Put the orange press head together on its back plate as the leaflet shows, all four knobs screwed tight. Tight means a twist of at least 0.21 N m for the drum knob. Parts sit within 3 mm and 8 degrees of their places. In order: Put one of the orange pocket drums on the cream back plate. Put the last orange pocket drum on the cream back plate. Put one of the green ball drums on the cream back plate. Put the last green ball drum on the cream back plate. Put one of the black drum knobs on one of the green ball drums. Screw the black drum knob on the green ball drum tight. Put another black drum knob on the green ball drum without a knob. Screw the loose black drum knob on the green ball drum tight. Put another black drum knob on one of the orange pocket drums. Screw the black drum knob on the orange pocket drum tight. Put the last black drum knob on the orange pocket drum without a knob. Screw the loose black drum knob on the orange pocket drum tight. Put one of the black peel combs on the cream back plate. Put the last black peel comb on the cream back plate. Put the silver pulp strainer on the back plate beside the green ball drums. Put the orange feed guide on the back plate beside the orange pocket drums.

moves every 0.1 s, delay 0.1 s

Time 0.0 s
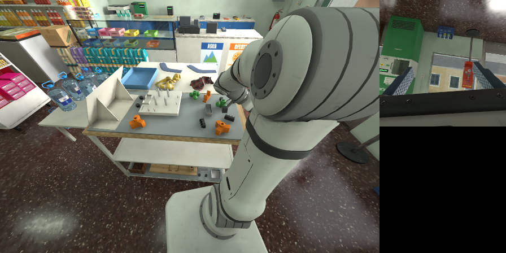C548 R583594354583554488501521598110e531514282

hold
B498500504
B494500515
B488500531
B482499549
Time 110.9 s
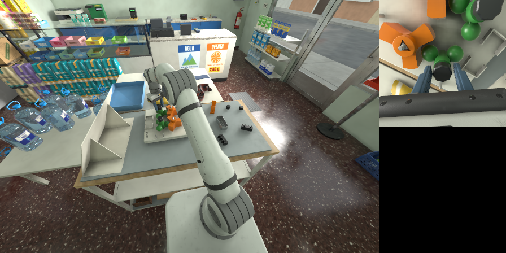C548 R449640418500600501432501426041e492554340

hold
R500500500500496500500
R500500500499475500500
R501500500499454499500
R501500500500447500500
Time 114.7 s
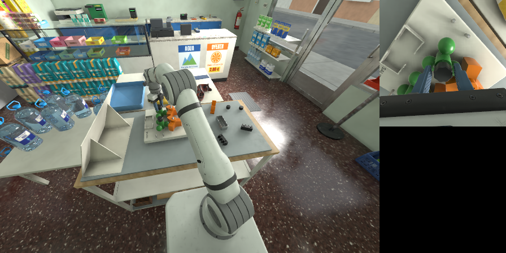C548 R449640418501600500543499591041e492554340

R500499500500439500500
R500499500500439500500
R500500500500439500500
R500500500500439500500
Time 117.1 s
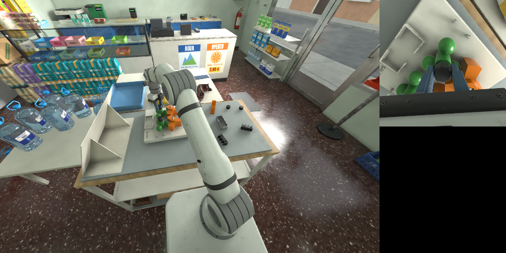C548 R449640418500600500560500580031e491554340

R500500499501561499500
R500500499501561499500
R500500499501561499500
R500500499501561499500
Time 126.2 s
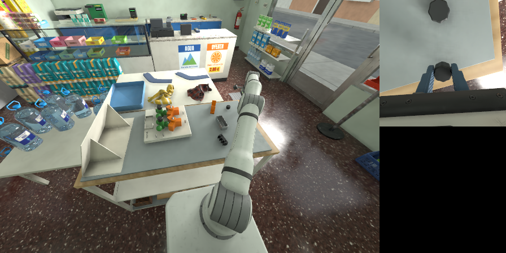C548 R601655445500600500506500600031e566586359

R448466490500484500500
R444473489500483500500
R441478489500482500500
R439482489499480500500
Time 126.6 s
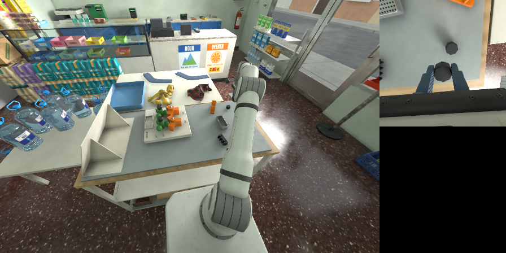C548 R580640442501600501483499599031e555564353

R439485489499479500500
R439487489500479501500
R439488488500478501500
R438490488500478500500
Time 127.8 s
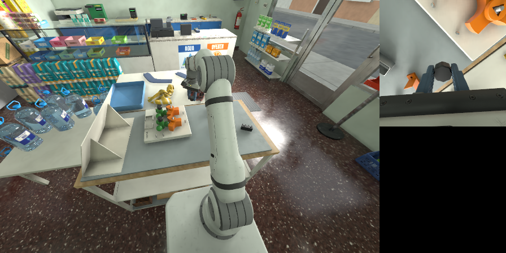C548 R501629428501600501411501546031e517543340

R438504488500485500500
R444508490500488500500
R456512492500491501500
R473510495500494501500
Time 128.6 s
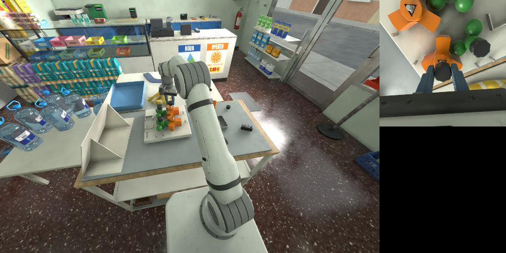C548 R468634422500600501402500520031e502548340

hold
R500500499
R501502499
R501504500
R501506500500499500500
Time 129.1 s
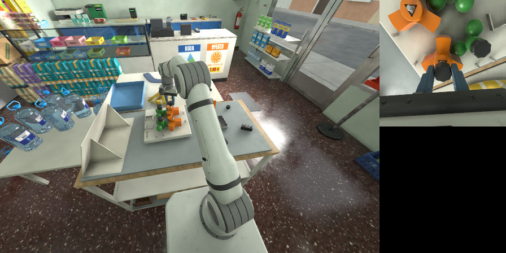C548 R468635422500600501402500520031e502548340

R500506500
R500505499
R500505500
R500506500
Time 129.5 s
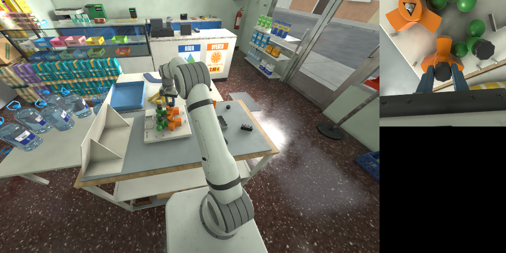C548 R468637422500600501402500519031e502548340

R500506500
R500504500
hold
hold
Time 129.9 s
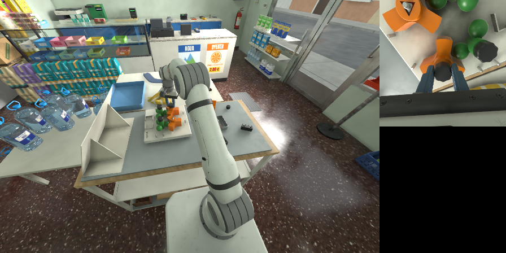C548 R468639422500600501402500519031e502549341

R500500500500525500500
R500500500500550500500
R500500500500560500500
R500500500500560500500
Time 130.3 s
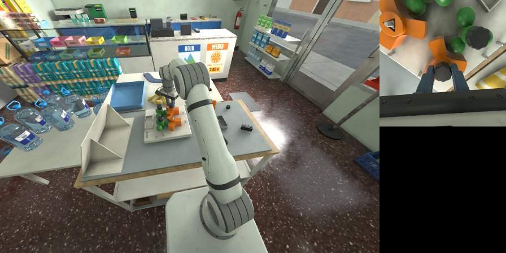C548 R468639422500600501420500560031e502549341

R500500500500561500500
R500500500500561500500
R500500500500561500500
R500500500500560500500
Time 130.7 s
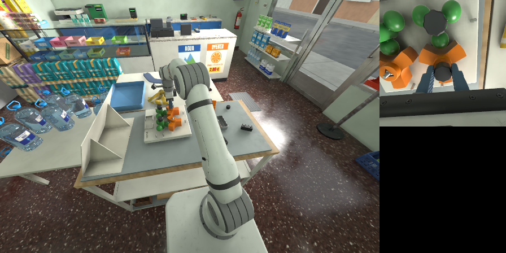C548 R468639422500600501497499600031e501549341

R500500500500560500500
R500500500500561500500
R500500500500561500500
R500500500500561500500
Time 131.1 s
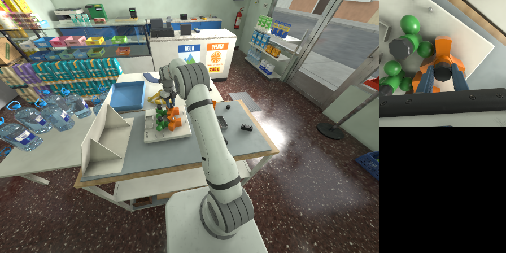C548 R468639422500600501575499566031e501549341

R500500500500561500500
R500500499500561499500
R500500499500561499500
R500500499500561500500
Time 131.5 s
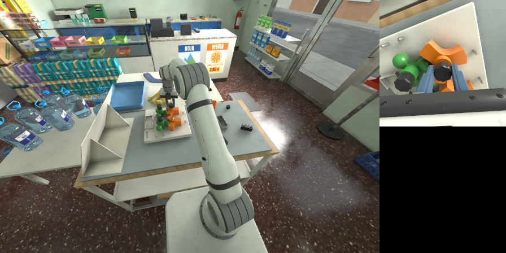C548 R468639422500600501599500483031e501549341

R500500499500561500500
R499500499500561499500
R499500500500561499500
R499500500500561500500
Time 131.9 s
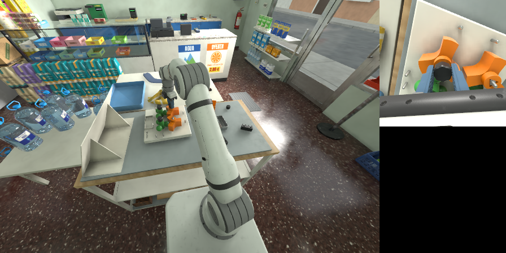C548 R468639422501600501549500413031e501549341

R499500500500561500500
R499500500500561500500
R499500500500561500500
R499500500500558500500
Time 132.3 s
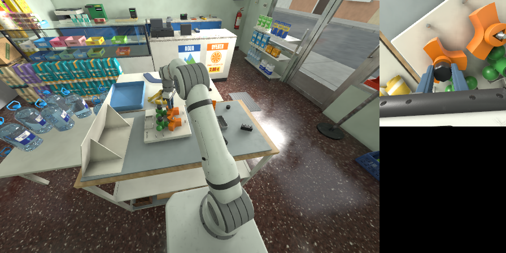C548 R468639422501600500463501407031e501549341

R499500500500543500500
R499500500500525500500
R500500500500511500500
hold
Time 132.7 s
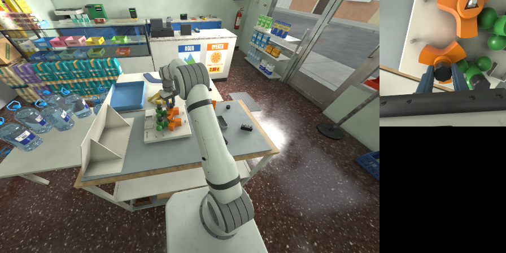C548 R468639422500600500420500440031e501549341

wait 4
R500501501
hold
hold
R500500500
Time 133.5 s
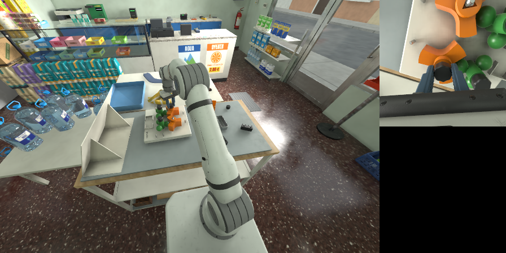C548 R468639422500600500420500441031e501549341

hold
hold
hold
R500500500500500500515
R500500500500500500510
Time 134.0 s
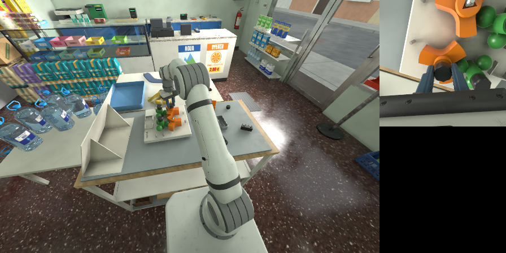C548 R468639422500600500420500440031e501549341

hold
hold
R500500500500491500500
R500500500500468500500
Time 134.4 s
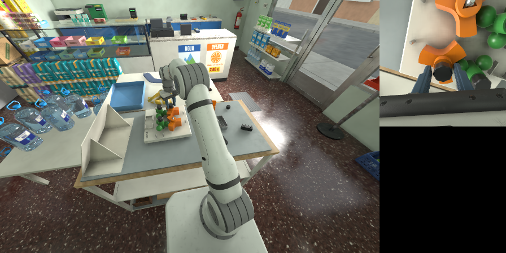C548 R468639422500600500420500440041e501549341

R500500500500449500500
R500500500500441500500
R500500500500439500500
R500500500500439500500
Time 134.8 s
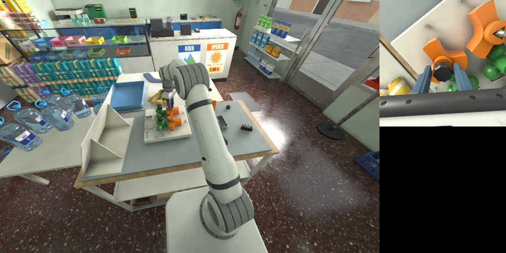C548 R468640422501600501481501402041e501549341

R500500500500439501500
R500499500499439500500
R500499500499439500500
R500500499500439500500
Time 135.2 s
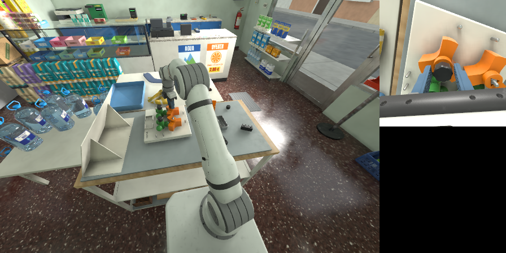C548 R468639422501600500564500424041e501549341

R500500499500440500500
R500499500500440500500
R500500500499439500500
R501500500499439500500
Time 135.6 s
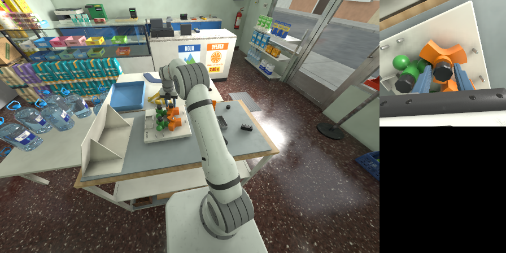C548 R468639422501600501600499501041e501549341

R500500500500439500500
R500500500500439500500
R500500499500439500500
R500500500500439500500
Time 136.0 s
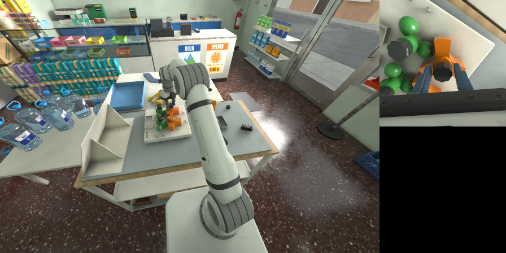C548 R468640422501600501561499579041e501549341

R500499500500439500500
R500500500499439500500
R500500500499439500500
R500500500500440500500
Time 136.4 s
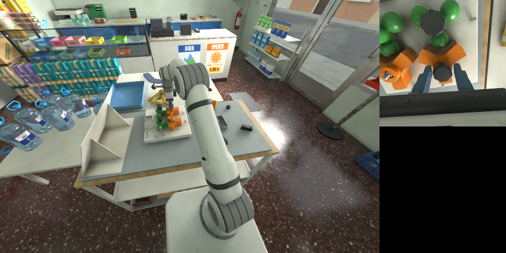C548 R468640422501600500477500597041e501549341

R500499499500440500500
R500499499500439500500
R500500500500445501500
R500500500500460501500
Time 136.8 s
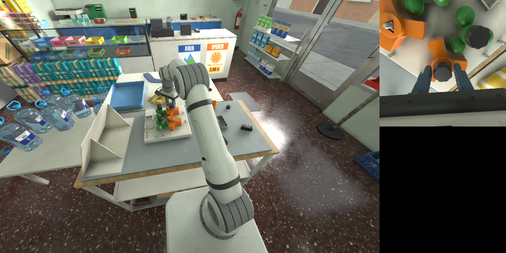C548 R468640422501600501410500545041e501549341

R501499500500476500477
R500499500500489500500
hold
hold
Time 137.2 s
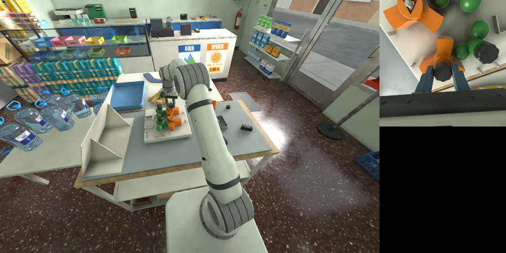C548 R468639422500600501401500515032e501549341

hold
hold
R500500500500509500500
R500500500500532500500
R500500500500552500500
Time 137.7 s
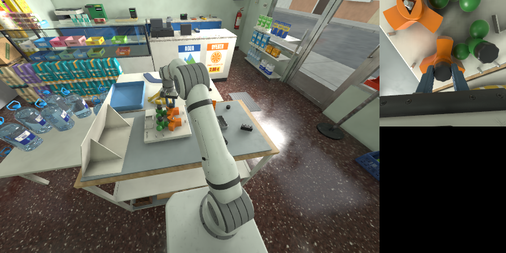C548 R468639422500600501402500520031e501549341

R500500500500560500500
R500500500500561499500
R500500500500561499500
R500500500500561500500
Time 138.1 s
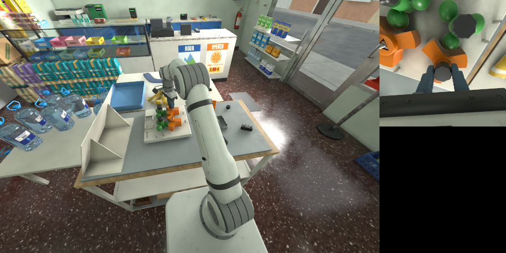C548 R468640422500600500447500585031e501549341

R500500500500561500500
R500500500500561500500
R500500500500560500500
R500500500500560499500
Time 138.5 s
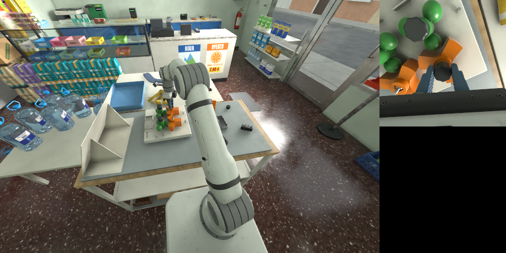C548 R468640422500600501532499595031e501549341

R500500500500561499500
R500500500500561500500
R500500500501561500500
R500500500501561499500
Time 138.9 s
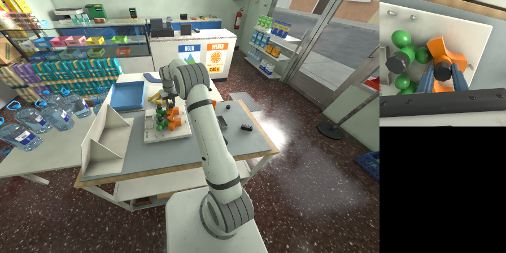C548 R468640422500600500594500535031e501549341

R500500500500561499500
R500500500500561499500
R500500500500561499500
R500500500500561499500
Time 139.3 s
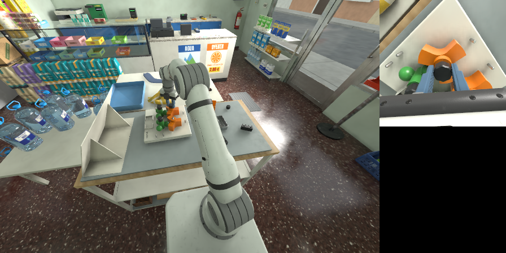C548 R468640422500600500586500449031e501549341

R500500500500561499500
R500501500500561499500
R500501500500561499500
R500501500500561500500
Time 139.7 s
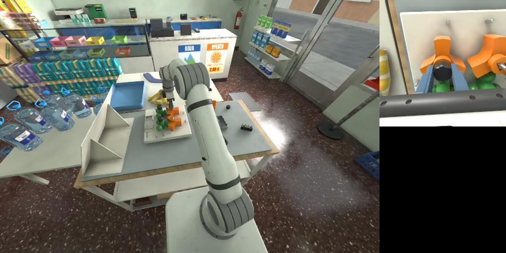C548 R468640422500600501514501401031e501549341

R500501500500561500500
R500501500500555500500
R500500500500540500500
R500500500500525500500
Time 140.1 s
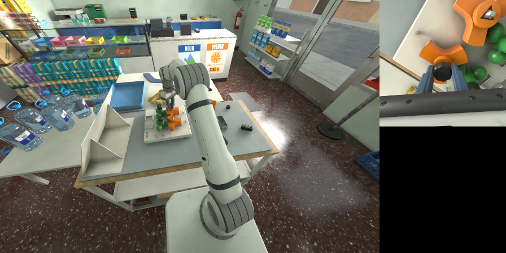C548 R468640422500600501434501425031e501549341

hold
R500500500500503500500
hold
hold
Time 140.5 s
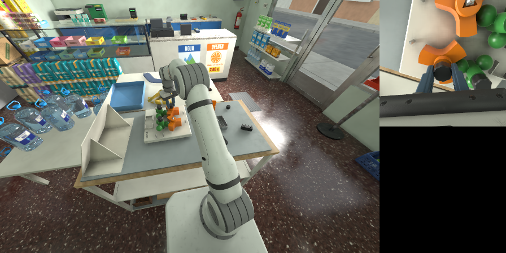C548 R468640422500600501419501441031e501549341

R500500500500500500514
R500500500500500500510
hold
hold
R500500500500491500500
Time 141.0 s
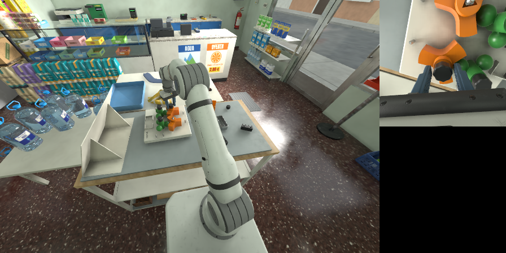C548 R468640422500600501419501441041e501549341

R500500500500468500500
R500500500500448500500
R500499499500440500500
R500499499500439500500
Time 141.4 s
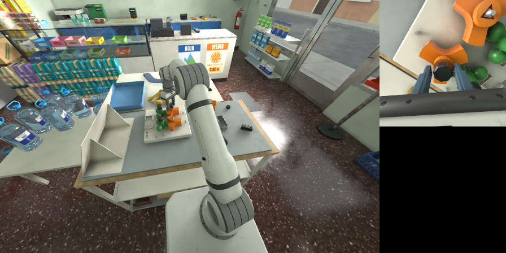C548 R468640422500600501450501414041e501549341

R500500500500439500500
R500500500499440500500
R500500500499440500500
R501500500500439500500
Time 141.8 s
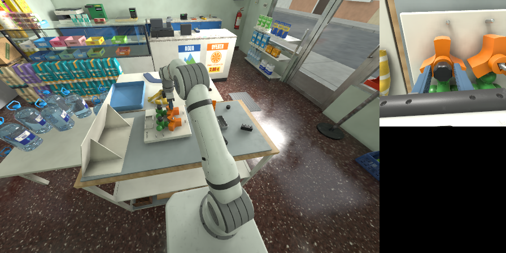C548 R468640422501600501535500406041e501549341

R501500500500439500500
R500499500500439500500
R500500500499439500500
R500500499499439500500
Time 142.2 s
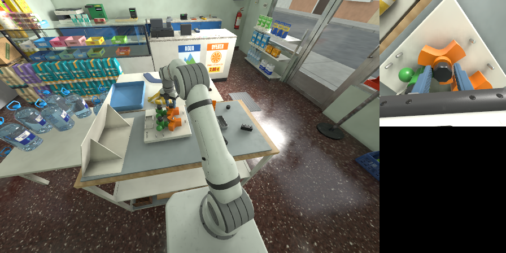C548 R468640422501600501595500469041e501549341

R500500500500439500500
R500499500500439500500
R500499499500439500500
R500500500499439500500
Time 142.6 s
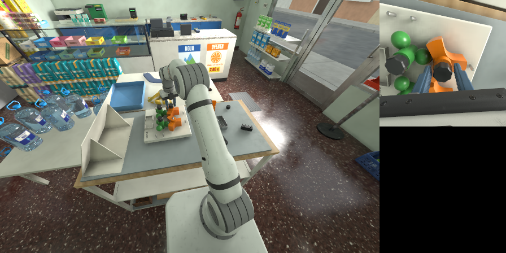C548 R468640422501600501584499554041e501549341

R500500500499440500500
R500500500500440500500
R500499499500439501500
R500499499500439500500
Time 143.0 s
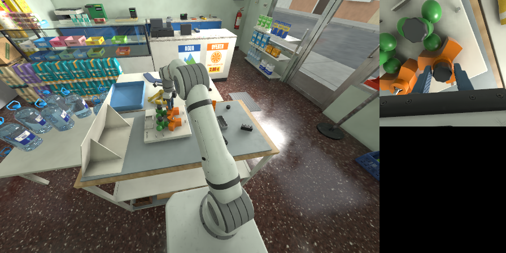C548 R468640422501600500511500599041e501549341

R500500500500439500500
R500500500500439500500
R500500500500439500500
R500500500500445500500
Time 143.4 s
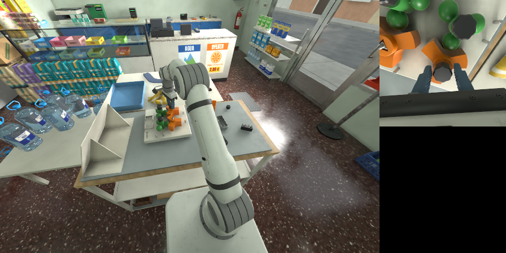C548 R468640422501600501430500571041e501549341

R500500500500460500500
R500499500500476500477
R500499500500489500500
hold
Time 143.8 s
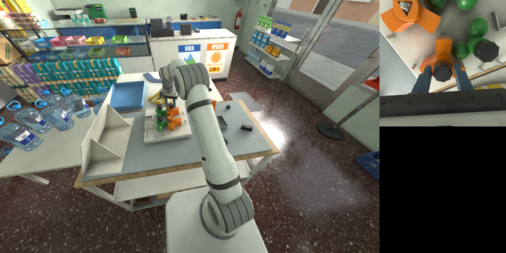C548 R468640422501600501402501518041e501549341

hold
R500500500
hold
R500500500500510500500
